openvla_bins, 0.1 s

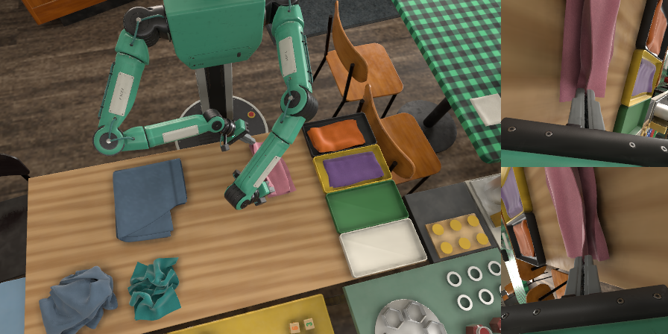R 5 -107 1414, 70 32 64, -71 44 55, 2. L 79 92 1338, 60 -5 80, 71 -44 -55, 2. Base. Camera 1293, 3 -41 -91

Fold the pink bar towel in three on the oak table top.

128 128 128 128 128 128 7 128 128 128 128 128 128 7 128 128 128
